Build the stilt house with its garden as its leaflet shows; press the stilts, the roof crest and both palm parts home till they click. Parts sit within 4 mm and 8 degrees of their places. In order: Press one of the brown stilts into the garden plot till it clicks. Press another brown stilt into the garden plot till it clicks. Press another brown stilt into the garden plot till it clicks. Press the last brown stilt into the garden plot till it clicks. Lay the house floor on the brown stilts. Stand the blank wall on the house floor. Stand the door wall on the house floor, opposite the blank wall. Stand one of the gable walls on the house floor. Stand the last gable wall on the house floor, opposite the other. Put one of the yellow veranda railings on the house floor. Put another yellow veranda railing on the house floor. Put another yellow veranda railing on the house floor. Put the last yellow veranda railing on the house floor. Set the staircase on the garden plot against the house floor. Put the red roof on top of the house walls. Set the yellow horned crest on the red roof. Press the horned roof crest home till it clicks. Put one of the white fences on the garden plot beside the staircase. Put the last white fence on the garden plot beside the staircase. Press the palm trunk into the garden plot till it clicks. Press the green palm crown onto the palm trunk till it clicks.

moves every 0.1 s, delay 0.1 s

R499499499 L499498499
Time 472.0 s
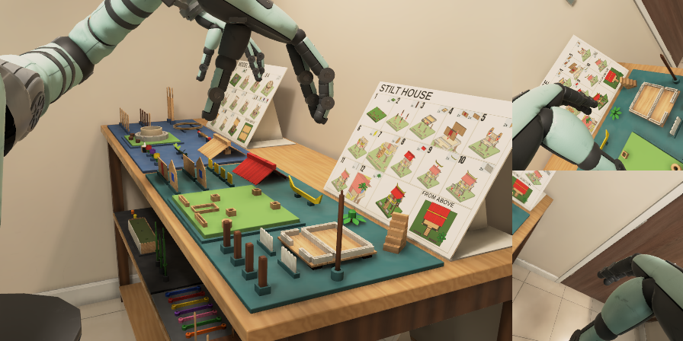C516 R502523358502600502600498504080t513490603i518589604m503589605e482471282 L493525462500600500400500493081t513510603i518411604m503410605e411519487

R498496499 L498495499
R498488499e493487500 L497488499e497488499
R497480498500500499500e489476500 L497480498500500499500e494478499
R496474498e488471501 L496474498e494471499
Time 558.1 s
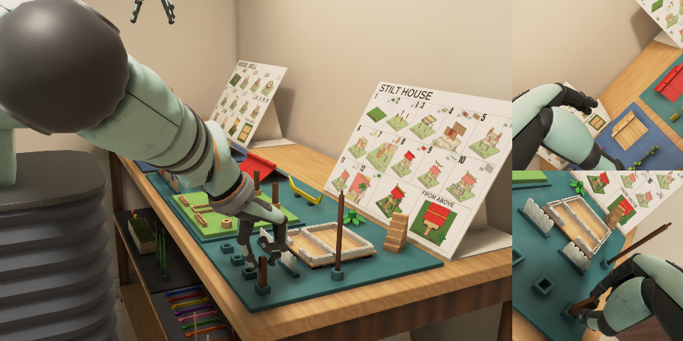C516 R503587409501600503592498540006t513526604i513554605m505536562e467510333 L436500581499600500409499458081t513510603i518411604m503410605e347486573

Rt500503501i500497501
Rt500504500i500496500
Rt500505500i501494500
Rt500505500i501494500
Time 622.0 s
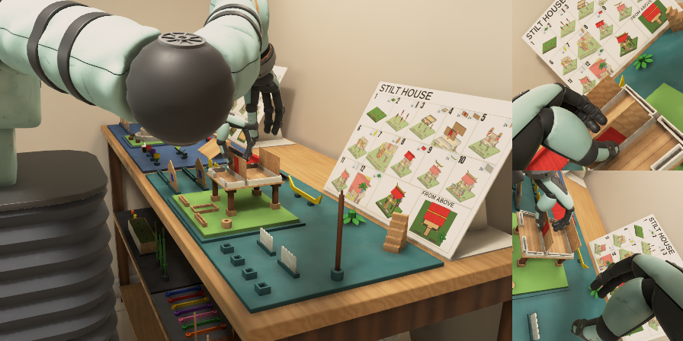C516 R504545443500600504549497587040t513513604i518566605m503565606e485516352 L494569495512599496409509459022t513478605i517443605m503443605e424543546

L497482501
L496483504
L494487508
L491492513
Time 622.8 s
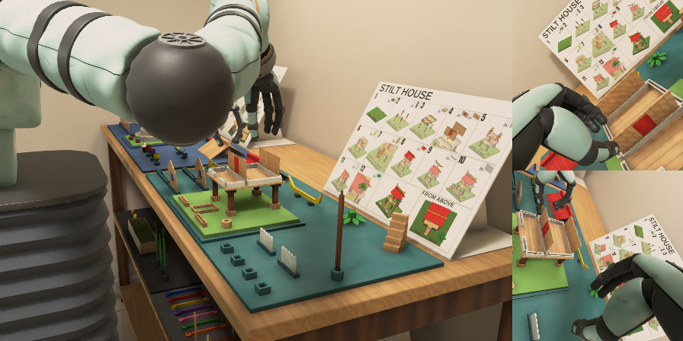C516 R504545443500600504549497587040t513513604i518566605m503565606e485516352 L487562506512599496409509460022t513478605i517443605m503443605e416540556

L479502531501499503500e473491524
L480502531501499503500
L480502530501500503500
L482503528501500503500t500501500m500499500
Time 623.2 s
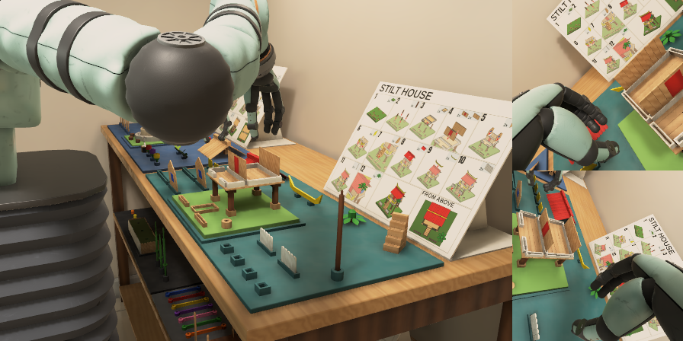C516 R504545443500600504549497587040t513513604i518566605m503565606e485516352 L479564518508600498409506459022t513478605i517443605m503443605e407537563

L484503525501499503500
L486506521501499503500
L488510518501500503500
L491514515501500503500
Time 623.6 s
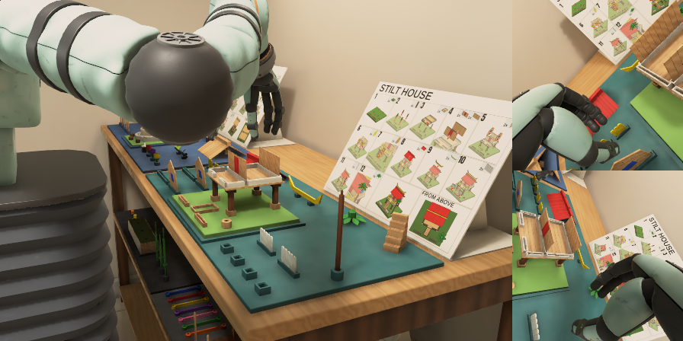C516 R504545443500600504549497587040t513513604i518566605m503565606e485516352 L473567529504600499409503459023t513479605i517443605m503442605e396534570

L493518512501500502500
L495520508501500502500
L496520504
L497518502
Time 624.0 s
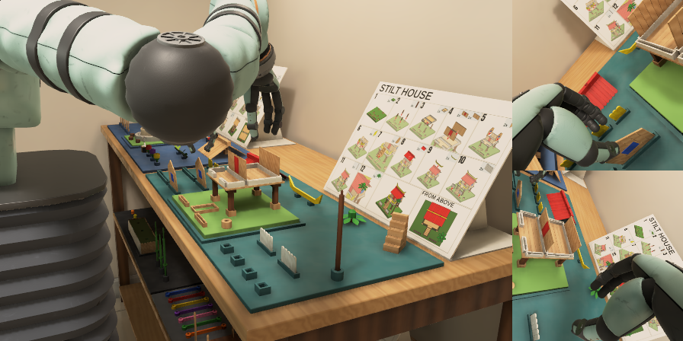C516 R504545443500600504549497587040t513513604i518566605m503565606e485516352 L470577534500600500409500459024t513479605i517443605m503442605e389536570

L498515502
L498512502
L499507501
L499504500
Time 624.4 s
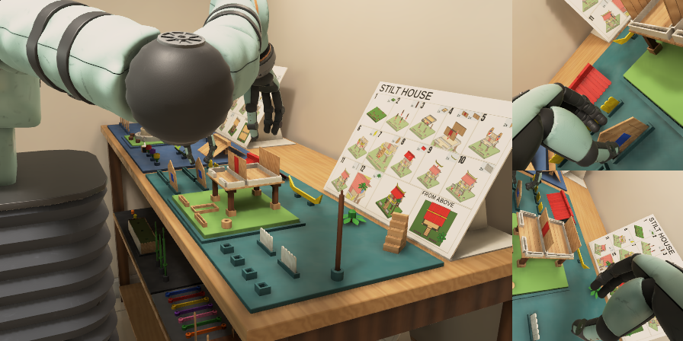C516 R504545443500600504549497587040t513513604i518566605m503565606e485516352 L470582535500600500409500459024t513479605i517443605m503442605e387538569

hold
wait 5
L500499499
hold
hold
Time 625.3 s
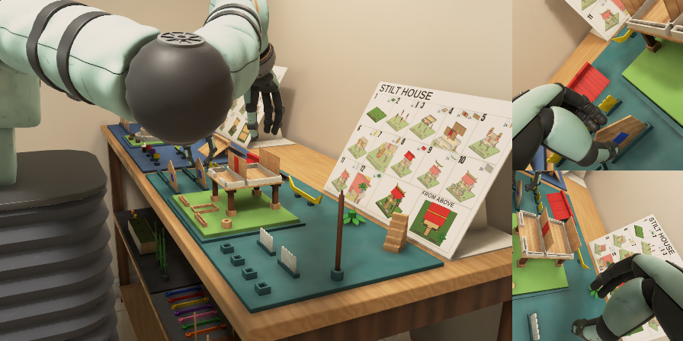C516 R504545443500600504549497587040t513513604i518566605m503565606e485516352 L470583535500600500409500459024t513479605i517443605m503442605e387538569

hold
L497498499503499495500t500498500m500501500
L496498499505499490500t500494499i500502500m500502499
L497498499504500492500t500497500i500501501m500503500
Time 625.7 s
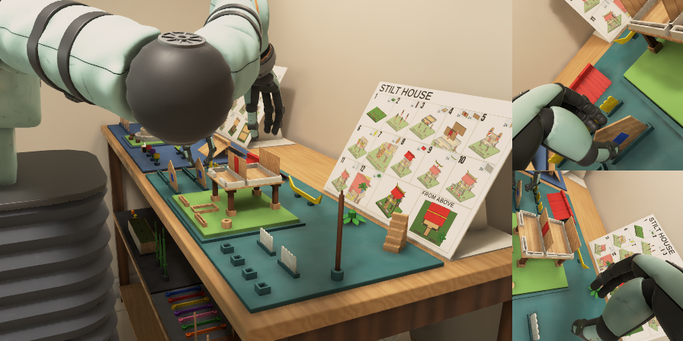C516 R504545443500600504549497587040t513513604i518566605m503565606e485516352 L470583535505600503409506458022t513478605i517443605m503443605e386539569

Lt500497500i500504500m500504500
Lt500497500i500502500m500501500
L500499500t500499500i500503500m500502500
Lt500498500i500502500
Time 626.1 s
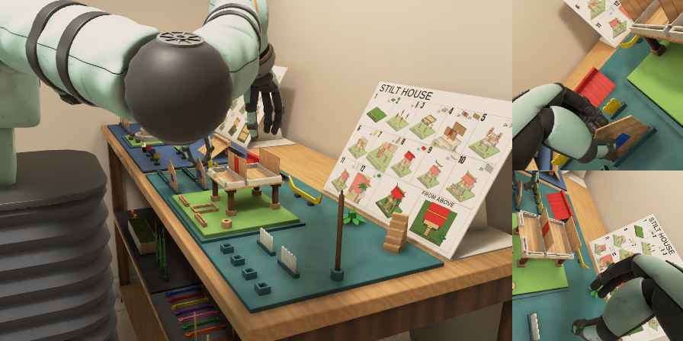C516 R504545443500600504549497587040t513513604i518566605m503565606e485516352 L470583535510599505410511459015t513474604i517447605m503446605e384541568

Lt500501500i500501500
Lt500496500i500505500m500505500
Lm500505500
Lt500496500i500506500m500505500
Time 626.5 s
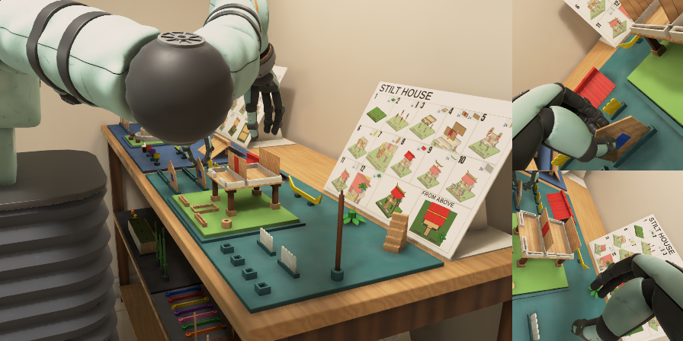C516 R504545443500600504549497587040t513513604i518566605m503565606e485516352 L470582535510599505410511459010t513472604i517450606m503449605e384541568

Lt500496500i500506500m500505500
Lt499496500i500506500m500505500
Lt499496500m500505500
Lt500499500m500501500
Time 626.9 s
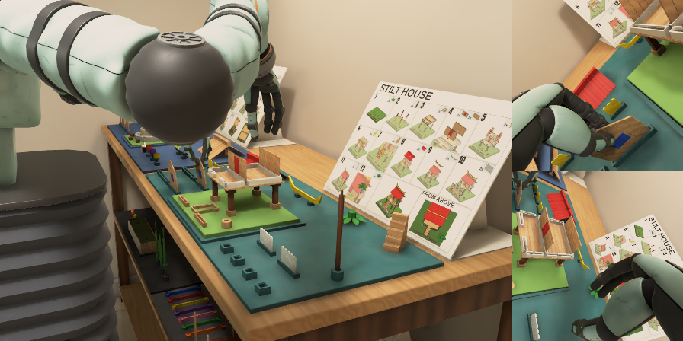C516 R504545443500600504549497587040t513513604i518566605m503565606e485516352 L470582535510599505410511459000t513468605i518456606m503456606e384541568

Lt501495498i500505498m500501499
Lt501491496i500507497m500502498
Li500506498
Lt501491497i499506498m501503499
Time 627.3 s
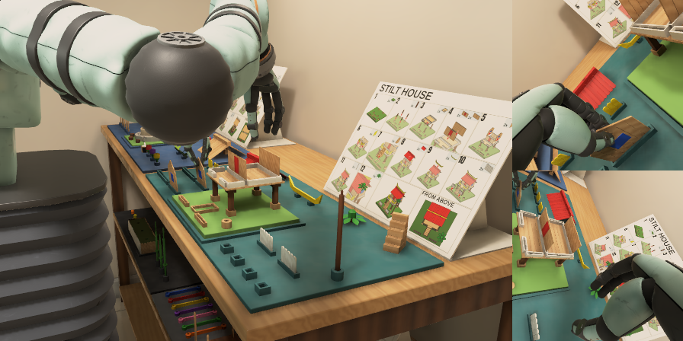C516 R504545443500600504549497587040t513513604i518566605m503565606e485516352 L470583535510599505410511459000t513467604i518457606m503456605e384541568

L499497499
L499495499
L500493500
L500491500
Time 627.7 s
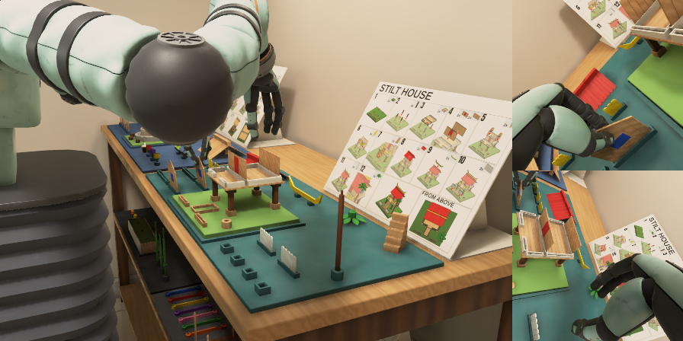C516 R504545443500600504549497587040t513513604i518566605m503565606e485516352 L470581535510599505410511459000t513467604i518457606m504456605e384540568

L499489500
L499487500
L500485500e506492505
L500484500
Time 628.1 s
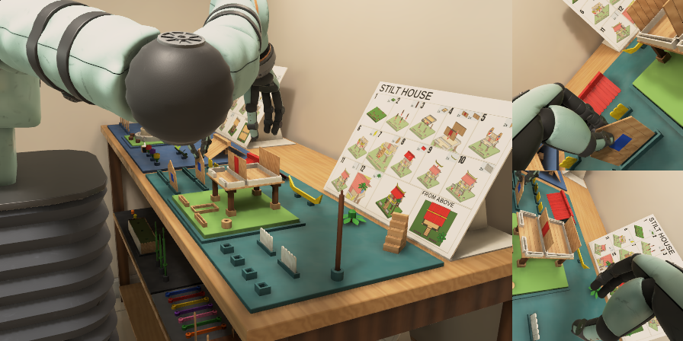C516 R504545443500600504549497587040t513513604i518566605m503565606e485516352 L470577535510599505410511459000t513467604i518457606m504456605e384539569

L499482500
L499480500
L499479500
L500478500
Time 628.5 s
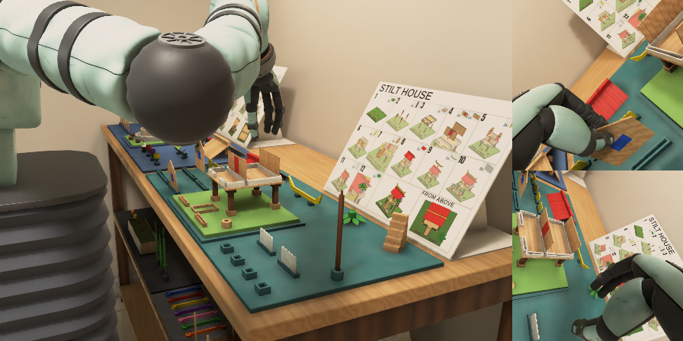C516 R504545443500600504549497587040t513513604i518566605m503565606e485516352 L470569535510599505410511459000t513467604i518457606m504456605e387535571

L500478499
L500479499
L500480500500502500500
L501481500500504500500
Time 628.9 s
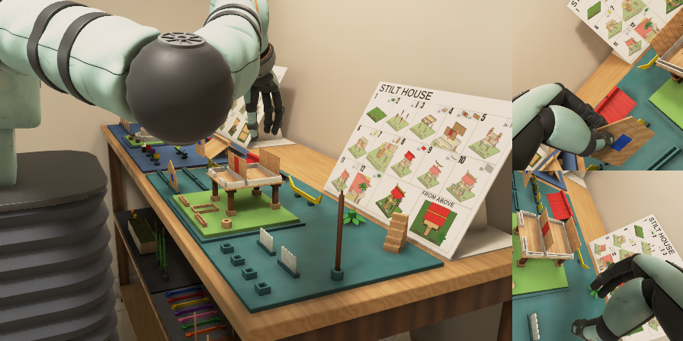C516 R504545443500600504549497587040t513513604i518566605m503565606e485516352 L470559535510599505409512460000t513467604i518457606m504456605e390530573

L501482499500505501500
L501483497500506501500
L502485496500508500500
L503486495500510500500
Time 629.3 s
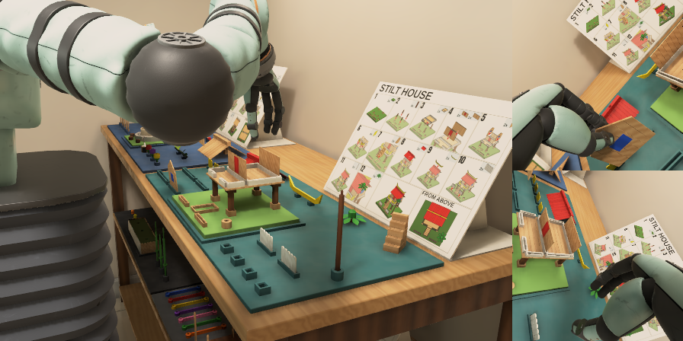C516 R504545443500600504549497587040t513513604i518566605m503565606e485516352 L472552534510599505406511469000t513467604i518457606m504456605e391525575

L504488494500512500500
L505489493500513500500
L506491491500514500500
L507493490500515500500
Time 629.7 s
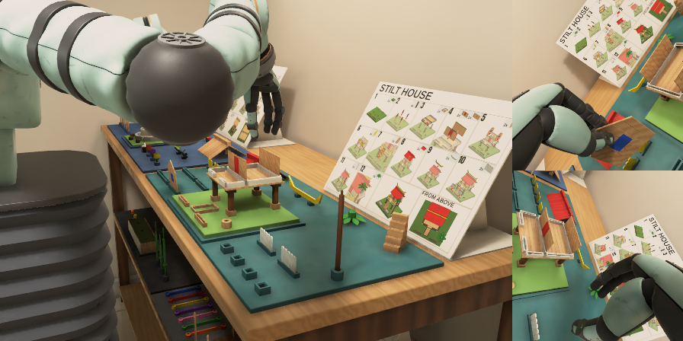C516 R504545443500600504549497587040t513513604i518566605m503565606e485516352 L474549531510599503402510485000t513467604i518457606m504456605e392523575

L508494488500516501500
L509494487500517500500
L509496486500517500500
L510498485500517500500
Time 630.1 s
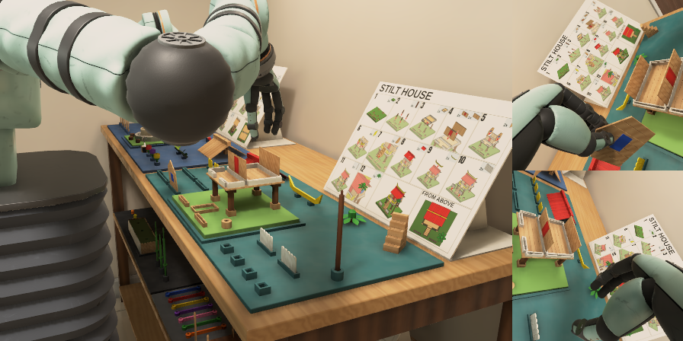C516 R504545443500600504549497587040t513513604i518566605m503565606e485516352 L478547525510600501401510510000t513467604i518457606m504456605e395523575

L511498484500518501500
L511498484500518501500
L511499484500518500500
L511499483500518500500
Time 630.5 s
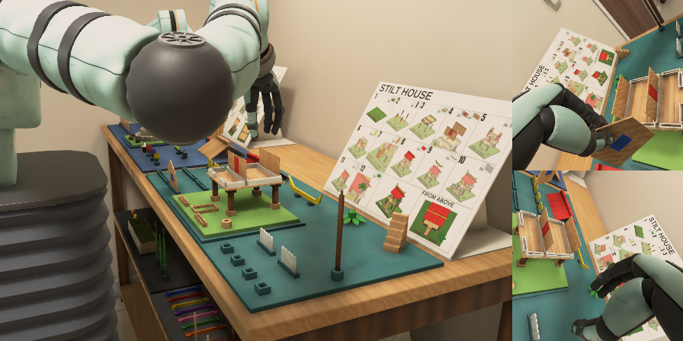C516 R504545443500600504549497587040t513513604i518566605m503565606e485516352 L484547517508600499407508537000t513467604i518457606m504456605e401523573

L511498483500518500500
L511498484500518500500
L511498484500518500500
L512498484500517500500
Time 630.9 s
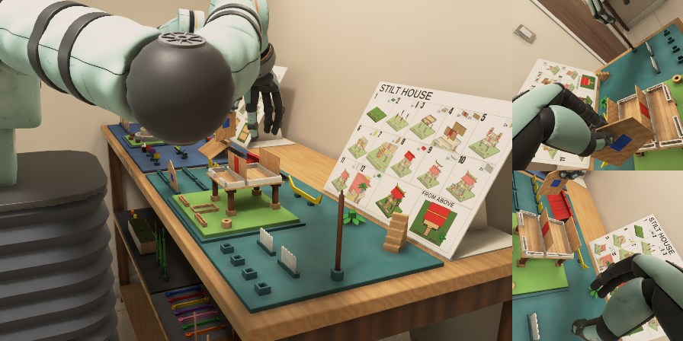C516 R504545443500600504549497587040t513513604i518566605m503565606e485516352 L490547508507600497423507564000t513467604i518457606m504456605e412524568

L512498483500516500500
L511498483500515500500
L511498484500514500500
L511498484500513500500
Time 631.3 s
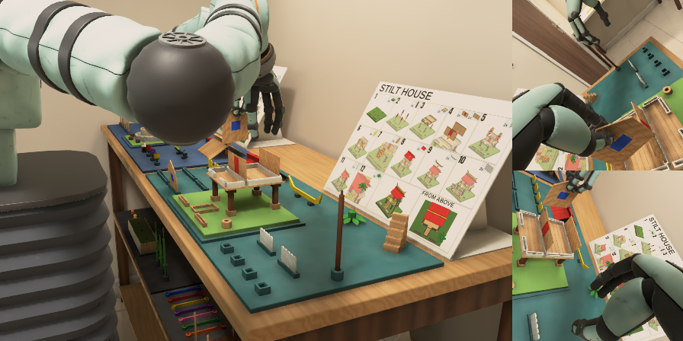C516 R504545443500600504549497587040t513513604i518566605m503565606e485516352 L495546500505600495440507580000t513467604i518457606m504456605e421524562

L511498484500511500500
L510498484500510500500
L510499485501509500500
L509499486500507500500t502492497e516501483
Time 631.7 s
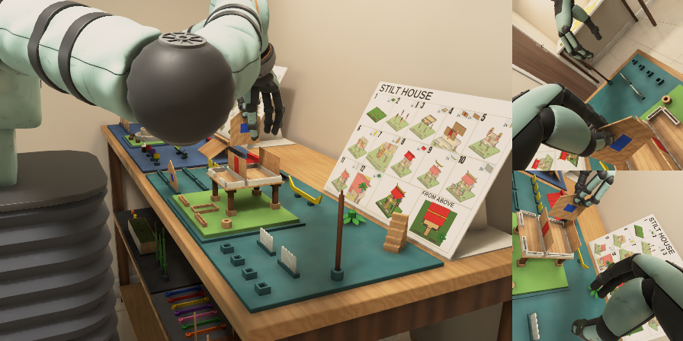C516 R504545443500600504549497587040t513513604i518566605m503565606e485516352 L500546493504600495453506588000t513467604i518457606m504456605e428523557

L509498487500505500500
L508498488500503499500
L507498489500502499500
L506499490
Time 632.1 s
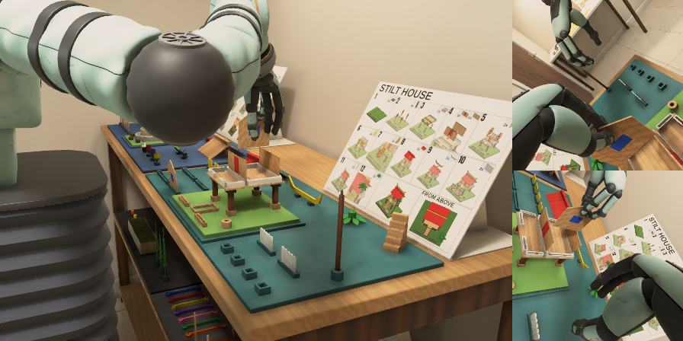C516 R504545443500600504549497587040t513513604i518566605m503565606e485516352 L504546487503600495459506591000t514467604i518457606m504456605e434523550

L505500491
L505501492
L504503493
L503505495
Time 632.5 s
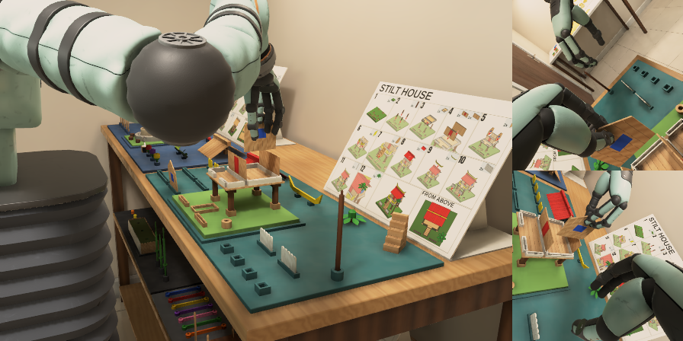C516 R504545443500600504549497587040t513513604i518566605m503565606e485516352 L507547483503600495460506591000t514467604i518457606m504456605e437523547

L502507497
L501509498
L500510499
L499510500
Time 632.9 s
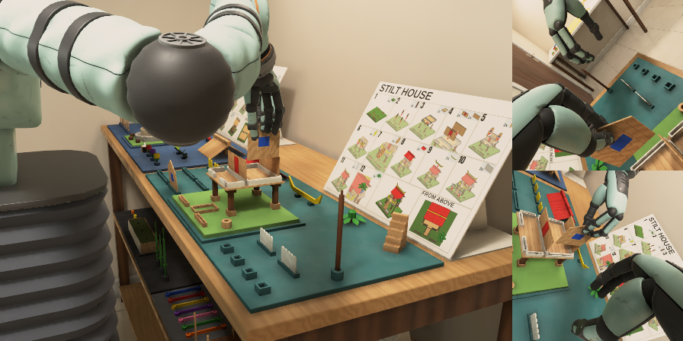C516 R504545443500600504549497587040t513513604i518566605m503565606e485516352 L509551481503600495460506591000t514467604i518457606m504456605e438524544

L498510501
L498509501
L498508501
L498507500
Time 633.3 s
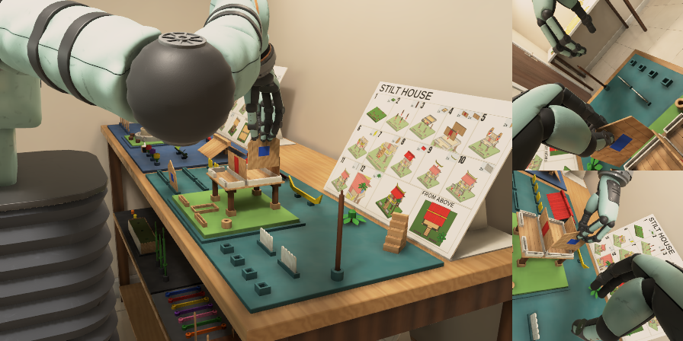C516 R504545443500600504549497587040t513513604i518566605m503565606e485516352 L509556482504600495460506591000t514467604i518457606m504456605e437527544

L498505500
L499504500
L499503500
L498502500
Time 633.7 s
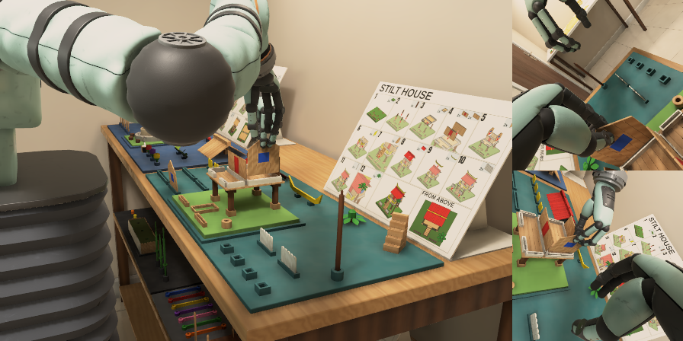C516 R504545443500600504549497587040t513513604i518566605m503565606e485516352 L509559481504600495460506591000t514467604i518457606m504456605e436529543

hold
hold
L499499501
hold
hold
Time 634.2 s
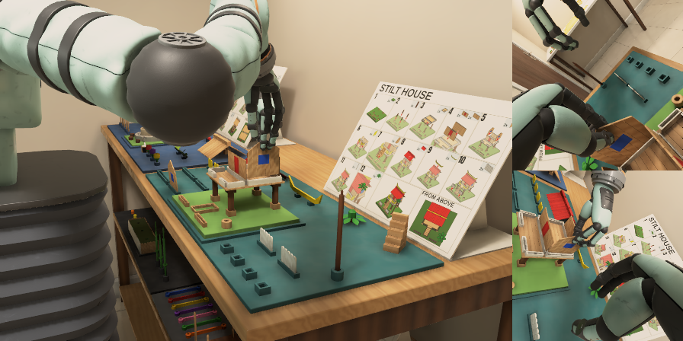C516 R504545443500600504549497587040t513513604i518566605m503565606e485516352 L508560482504600495460506591000t514467604i518457606m504456605e436530543

hold
hold
L498498501
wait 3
L499499501499500500500
L499500501497500499500
L499500501497500499500
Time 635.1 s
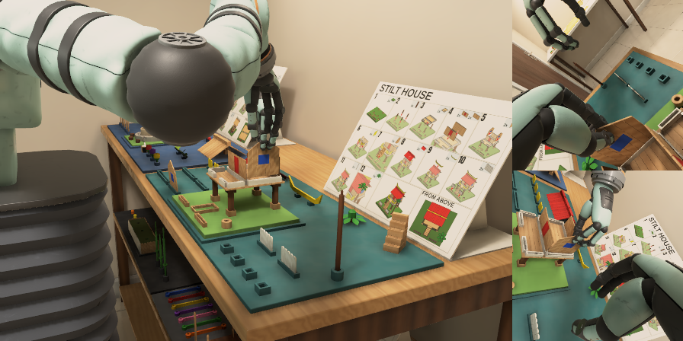C516 R504545443500600504549497587040t513513604i518566605m503565606e485516352 L509560482504600493460507591000t514467604i518457606m504456605e436530543

L500500501497500499500
hold
hold
hold
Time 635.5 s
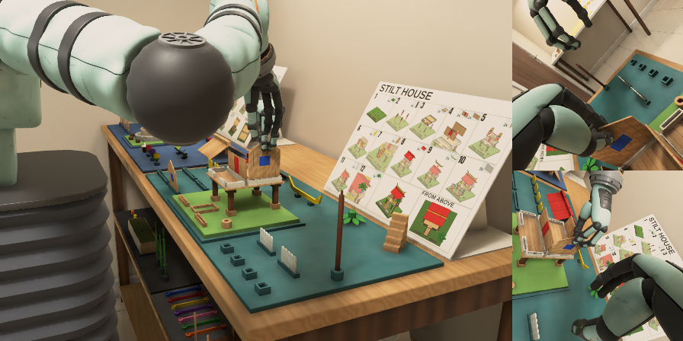C516 R504545443500600504549497587040t513513604i518566605m503565606e485516352 L509561482505599490460511591000t514467604i518457606m504456605e435532543

L498498501499500499500
L498499501
hold
L499499500500501500500
L499499500
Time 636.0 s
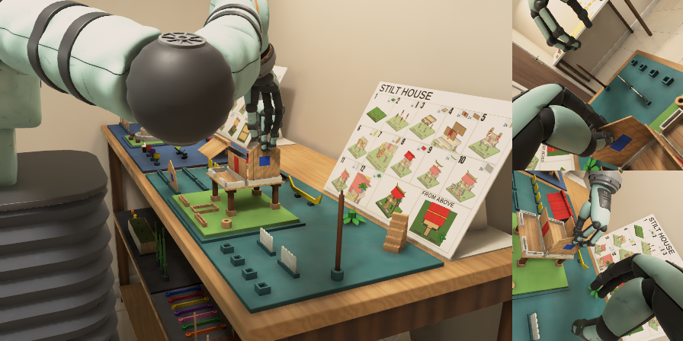C516 R504545443500600504549497587040t513513604i518566605m503565606e485516352 L509561482505599489460512591000t514467604i518457606m504456605e434532543

L499500500
hold
hold
hold
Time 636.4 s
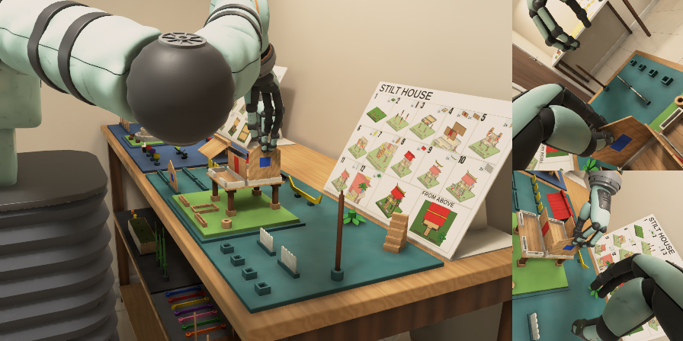C516 R504545443500600504549497587040t513513604i518566605m503565606e485516352 L509561482505599489461512591000t514467604i518457606m504456605e434532543

L498500501
hold
L499501501t500492498
L499501501
L498501500
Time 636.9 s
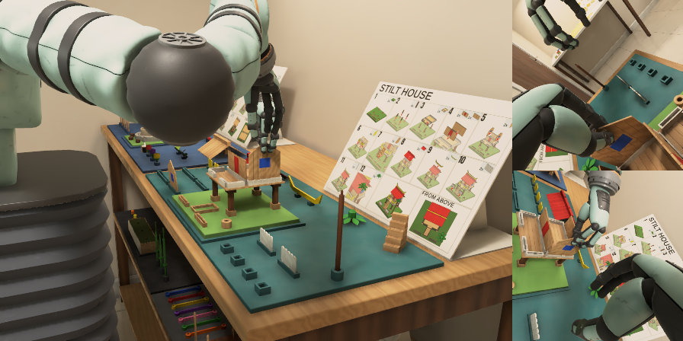C516 R504545443500600504549497587040t513513604i518566605m503565606e485516352 L509562482505599489460512591000t513467604i518457606m504456605e434533543

L498501500501500500500
L499501500
L499500501500500500500
hold
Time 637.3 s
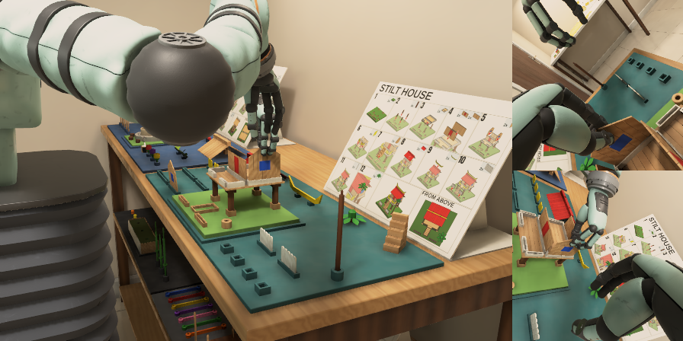C516 R504545443500600504549497587040t513513604i518566605m503565606e485516352 L509563482505599490460511591000t513467605i518457606m504456605e434533543

hold
hold
Lt501496499i500503499m500502499
Lt500499500i500501500m500501500
Lt500501500i500499500m500499500
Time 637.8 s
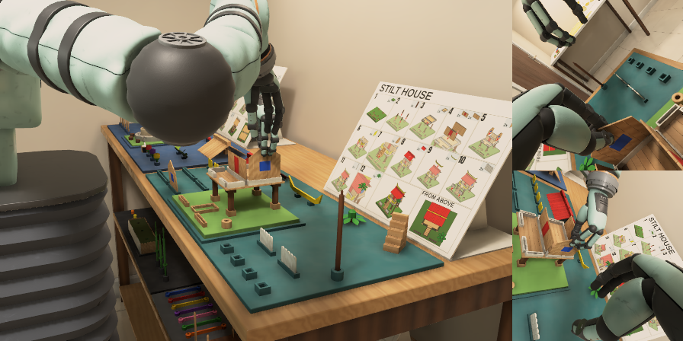C516 R504545443500600504549497587040t513513604i518566605m503565606e485516352 L509563482505599490460511591000t513467605i518457606m504456605e434533543

Lt500501500i500498500m500498500
Lt500502500i500497500m500497500
Lt500502499i500495500m500496500
Lt500508499i500486499m500491500
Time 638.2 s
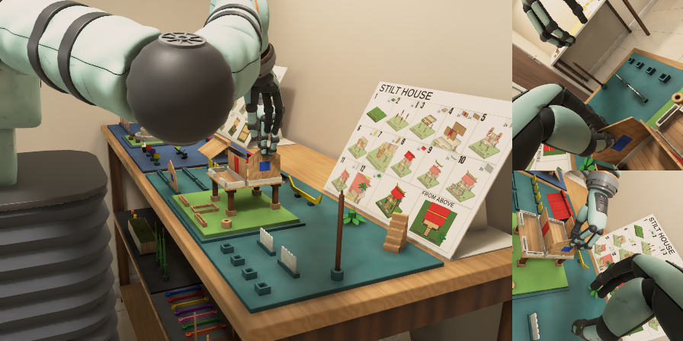C516 R504545443500600504549497587040t513513604i518566605m503565606e485516352 L509563482505599490460511591002t513470605i517457606m504454606e434533543

Lt500511500i500483500m500490500
Lt500507500
Lt500502500i500496499
hold
